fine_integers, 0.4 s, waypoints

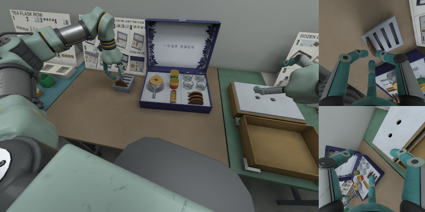R 514 -208 248, 77 13 -63, -62 -8 -78, 95, tips 0 -56 147, 49 28 147, -48 28 147. L 491 415 104, -4 -1 -100, 99 17 -4, 22, tips 0 19 147, 17 -9 146, -16 -9 146. Base. Head 22 52. Camera 95 29 521, 56 23 -79, 37 -93 0
51396,-20844,24821,-17790,15443,-7131,9535,0,-5569,14653,4866,2812,14676,-4776,2756,14685,49085,41470,10414,-20100,-23828,435,2190,0,1919,14666,1661,-911,14624,-1619,-939,14618,0,0,0,3804,9150

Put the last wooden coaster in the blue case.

51390,-20860,24821,-17785,15441,-7129,9567,0,-5598,14711,4841,2787,14676,-4810,2766,14685,49016,41175,9633,-20093,-23838,383,2159,0,1924,14664,1675,-908,14620,-1634,-937,14614,6,-6,5,3822,9144
